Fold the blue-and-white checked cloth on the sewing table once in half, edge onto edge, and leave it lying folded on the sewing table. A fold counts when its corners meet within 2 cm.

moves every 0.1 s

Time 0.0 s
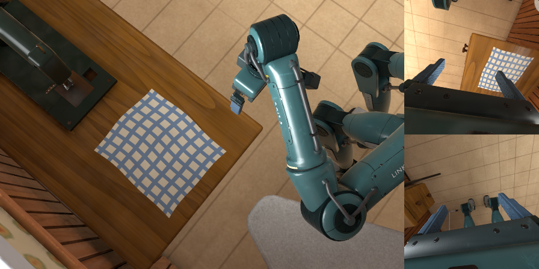C577 R566692413501600500563499578110e632651447 L526685316500600500437500422110e556662255

L500500500500500500496
L499500500
L498500500499501500495
L495501499499503500500e499498502
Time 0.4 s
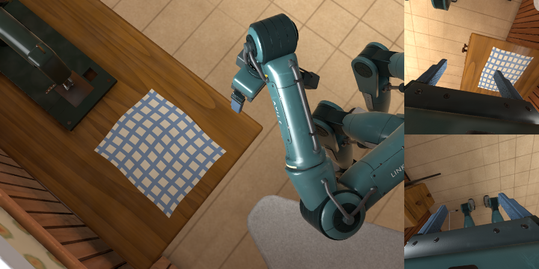C577 R566692413501600500563499578110e632651447 L525685316500600499436499423102e555662255

L491503498498505500496
L488505497497508500500e497496503
L485506498496510500496e495495505
L481505498495511500500e494494508
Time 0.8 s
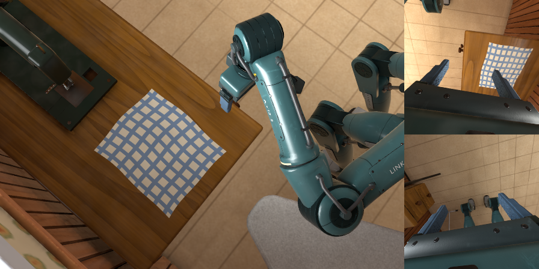C577 R566692413501600500563499578110e632651447 L520687315500600494427496431094e554661256

L478506498495513499496e492495511
L476507498494515499500e492495512
Re500504499 L474506498493517500496e491495514
L472506499493517500500
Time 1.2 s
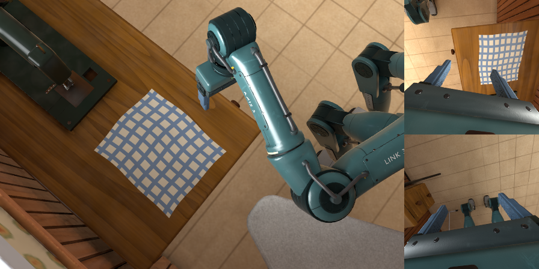C577 R566692413501600500563499578110e632651447 L509690314499599485414492450086e550658262

L471506498493517500496
L472508498493518500500
L473510497493518500496
L472510497493517500500
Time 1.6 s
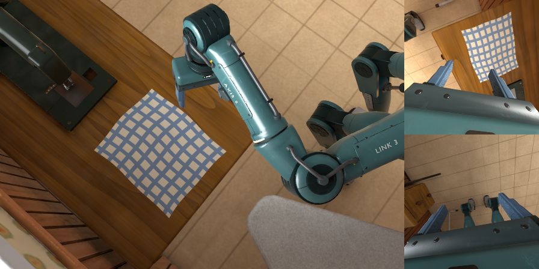C577 R566692413501600500563499578110e632651447 L498693313495597476404489475078e546659269

L471509498493517500496
L471508499493517500500e493497516
L471508499493517500496
L470507499493517500500
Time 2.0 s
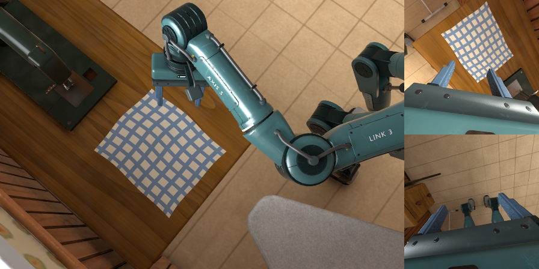C577 R566692413501600500563499578110e632651447 L485696312489594468401489500070e543659276

L471508499493518500496
L471507499493518500500
L471507499493517500496
L470508500493517500500
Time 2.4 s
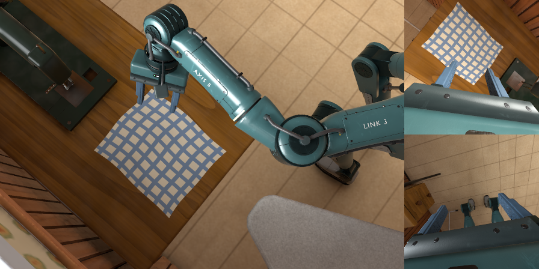C577 R566692413501600500563499578110e632651447 L473699311482591462404492526062e541659283

L469509500494518500496
L470508499494517500500
L473508499494516500496
L476507500494514500500
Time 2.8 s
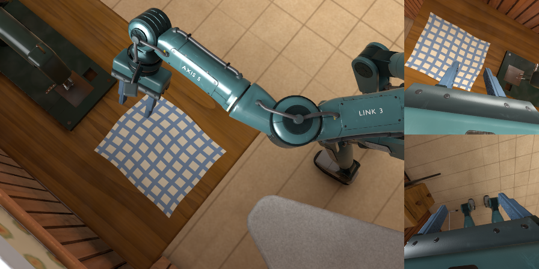C577 R566692413501600500563499578110e632651447 L461703311473587459413496549054e539659291

L479506500495513500496
L483504500496510500500
L486504500497508500496
L490503500498506500500
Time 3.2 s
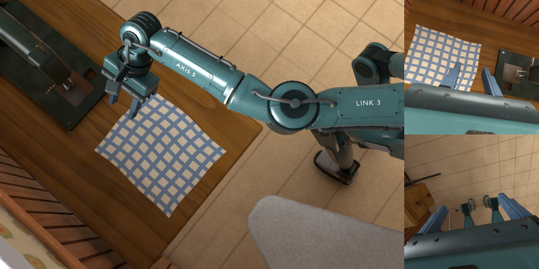C577 R566692413501600500563499578110e632651447 L454704310468585459421500561046e538659298

L494502501499504500500
L497501500
hold
hold
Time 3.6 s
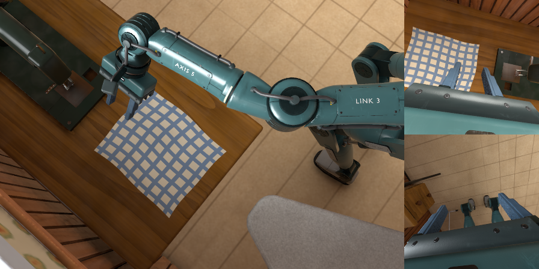C577 R566692413501600500563499578110e632651447 L453705310467585459422500563046e538660299

Re500501500 Le500499499
R500502500e500503500 L500503500e500502499
R500509500e500509500 L499508500e500508499
R500517500e500517500 L499516500e500516500
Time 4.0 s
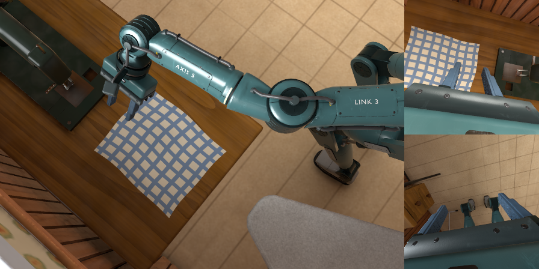C577 R566695413501600500563499578110e632653447 L453708310467585459422500563046e538661299

R500523500e500523500 L500523501e500523499
R500527500e500525500 L500528501e500526499
R500528500e500525500 L500528500e500526499
R500526500e500524500 L500525500e500524499
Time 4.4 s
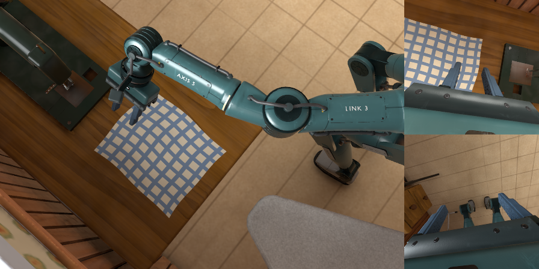C577 R566706413501600500563499578110e632663447 L453719310467585459422500563046e538671299

R500523500e500524500 L500523500e500523499
R500522500e500523500 L500522500e500523499
R500518500e500520499 L499517500e500521499
R500510500 L500510500
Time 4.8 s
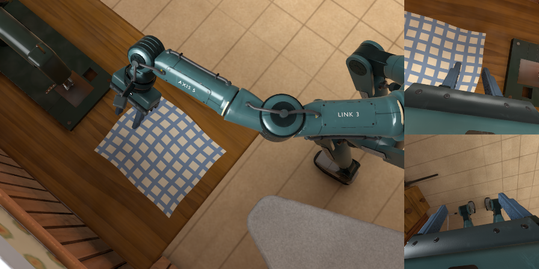C577 R566715413501600500563499578110e632673447 L453727310467585459422500563046e538681299

R500502500 L500502500
hold
L500501500
hold
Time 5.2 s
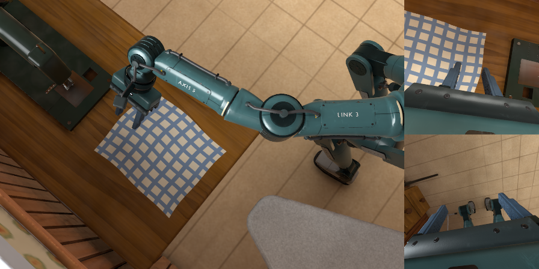C577 R566714413501600500563499578110e632673447 L453727310467585459422500563046e538682299

L500501500500500500496
hold
L499502501499500501496
L497504501498500502500
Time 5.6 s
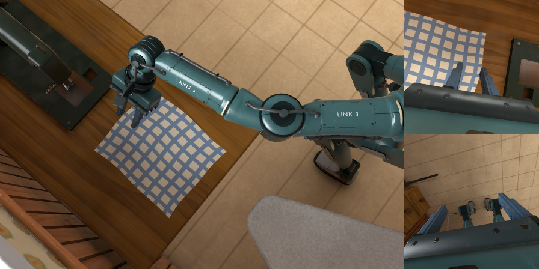C577 R566714413501600500563499578110e632673447 L453728311466584458422500563038e538682300

L495507502497501502496
L495509501497500502500
L495509501497500502496
L495509502496500502500
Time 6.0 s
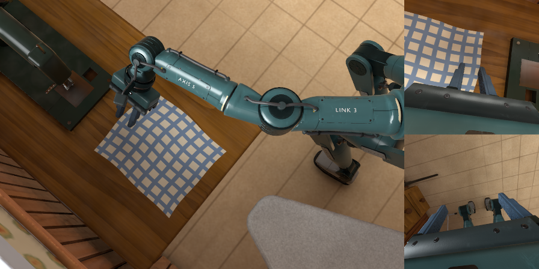C577 R566714413501600500563499578110e632673447 L451731311464581455422501563030e538684303

L495509501496500502500
L494508502497500503500
L494508501497500503500
L496507502497500502500
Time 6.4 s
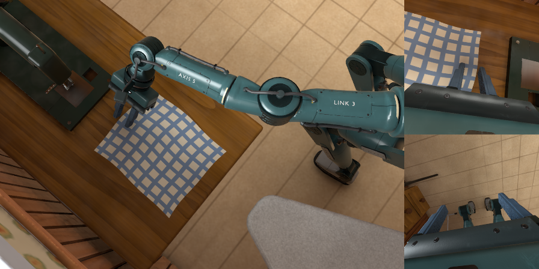C577 R566714413501600500563499578110e632673447 L448735312461578450422501563030e539686310

L497505501
L498502501499500501500
hold
hold
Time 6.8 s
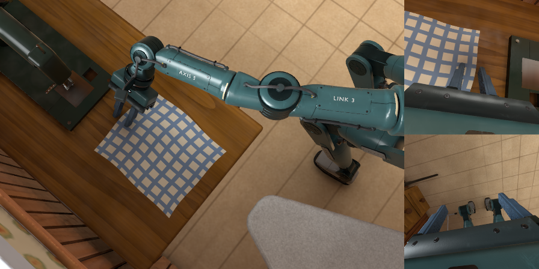C577 R566715413501600500563499578110e632673447 L448736312461577449422501563030e539687313

L500500499
L500501499
L500502499
L500503500
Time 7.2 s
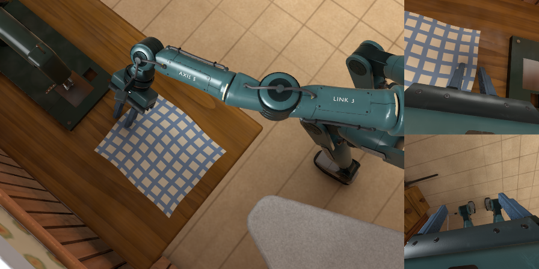C577 R566715413501600500563499578110e632673447 L448736312461577449422501563030e539687313

L501503500
hold
hold
hold
L501502500500500499496
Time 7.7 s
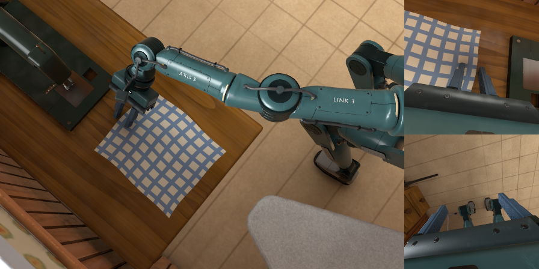C577 R567715413501600500563499578110e632673447 L448736312460576449422501563030e539687312

L501502499500500499492
L502502498
L502502498500500500496
L502502498
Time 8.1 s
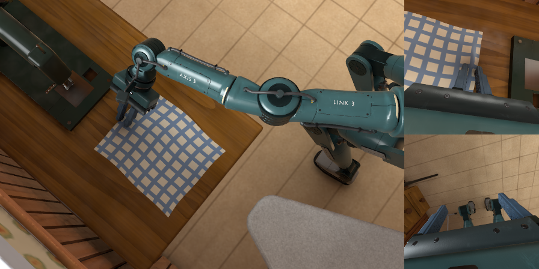C577 R567714413501600500563499578110e632673447 L449736311461576449422502563018e539687310

L502502498500500500496
L502502498
L502503498
hold
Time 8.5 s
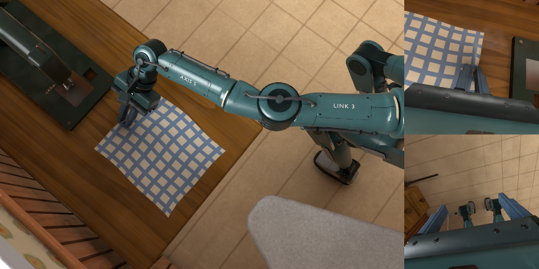C577 R567714413501600500563500578110e632673447 L449736311460576449422501563013e539687307

hold
hold
L501503499500500499496
L502503499
L503503498501500499496
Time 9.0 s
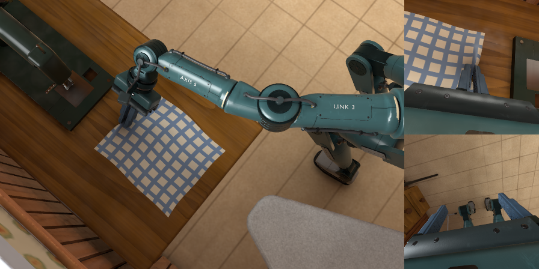C577 R567714413501600500563500578110e632673447 L450736310460576449422502563009e539687306

hold
L501503498500500500504
L501503499
L501503499500500499495
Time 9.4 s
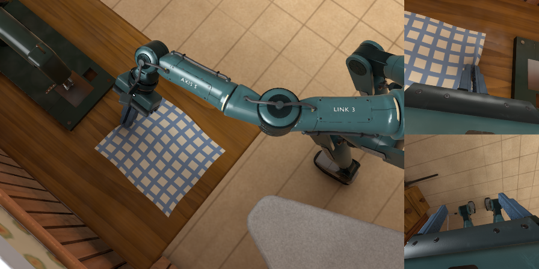C577 R567714413501600500563500578110e632673447 L450736310460576449422501563006e538687304

L502502499
hold
hold
L500502500500500500500
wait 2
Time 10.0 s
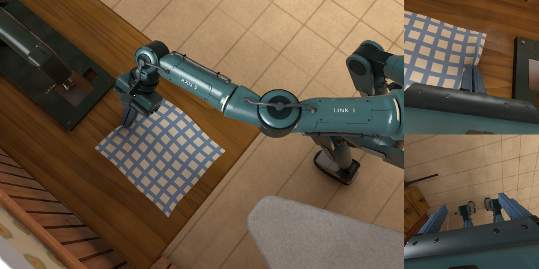C577 R567714413501600500563499578110e632673447 L450736310460576449422502563002e538687303

hold
hold
Le499494500
Le499490500
Le500490501
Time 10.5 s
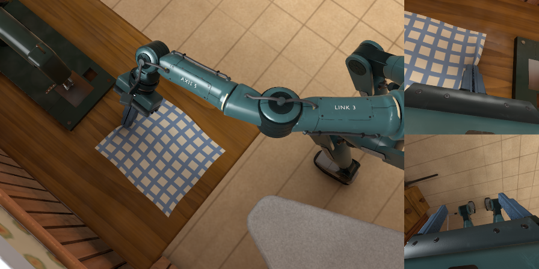C577 R567715413501600500563499578110e632674447 L450736310460576449422502563002e538685303

Le500490502
Le500490503
Le500491503
Le500490504
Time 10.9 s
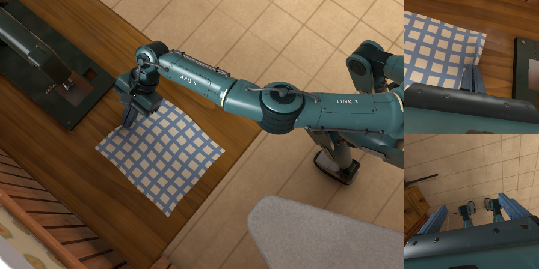C577 R566714413501600500563499578110e632673447 L450736310460576449422502563002e538681305

Le500491505
Re500503500 Le500491505
Le501491506
Le501492506
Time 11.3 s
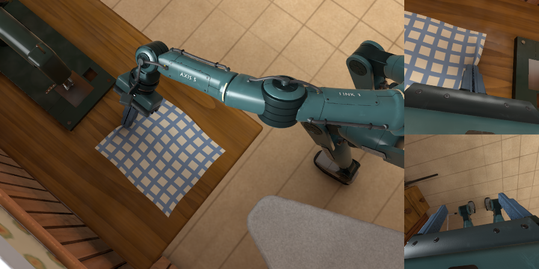C577 R567714413501600500563500578110e632674447 L450736310460576449422502563002e538677307

Re500501499
Le501498503
hold
hold
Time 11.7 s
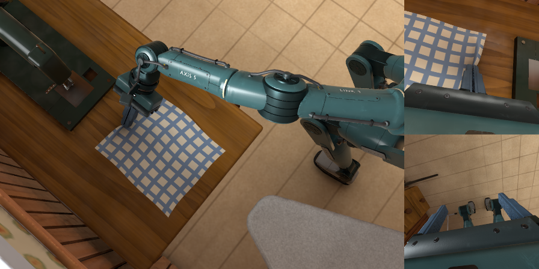C577 R566714413501600500563499578110e632674447 L450736310460576449422502563002e538675308

hold
hold
L501500500501500500500
L501498499502500501500
L501495498503500504500
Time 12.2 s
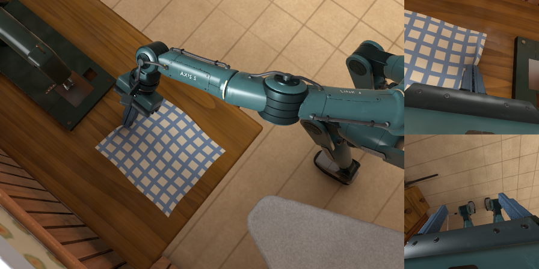C577 R566715413501600500563499578110e632674447 L451736310460577450422500563002e538674307

L501493498505500507500e501489475
L502493497507500509500
L503493497509500510500e503492462
L504493496510500511500
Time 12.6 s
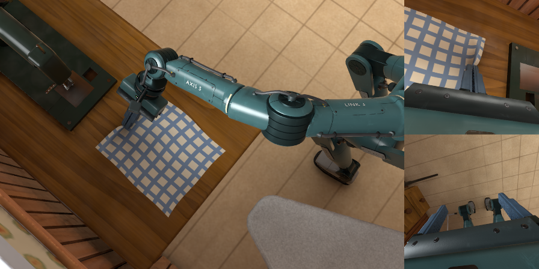C577 R566714413501600500563499578110e632674447 L452733309451576457423485562002e540669294

L505494495511500512500e507500458
L506496496511500513500
L506495496511500513500e510509461
L507495496510500513500
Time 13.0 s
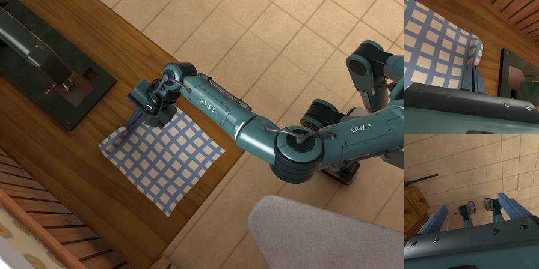C577 R566714413501600500563499578110e632674447 L454731307437571469428462558002e543670277

L507496493510500512500e512514466
L507496494510500512500
L506496493509500511500
L505497495508500510500
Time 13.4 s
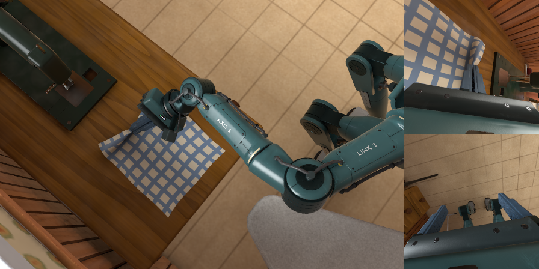C577 R566715413501600500563499578110e632674447 L457729305425562478437442551002e549675265

L504498495507500508500
hold
L501500499
L500501501500500500500
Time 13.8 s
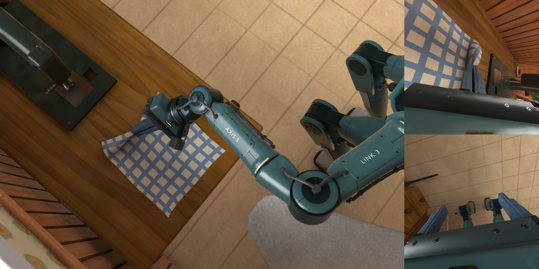C577 R566715413501600500563499578110e632674447 L458728303421558481441435547002e551676260

hold
L500500500
hold
hold
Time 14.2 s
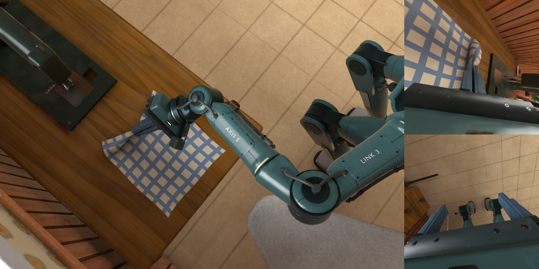C577 R566715413501600500563499578110e632674447 L458728304421558481441435547002e551676260

hold
hold
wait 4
R500499500 L500501500
R500497500
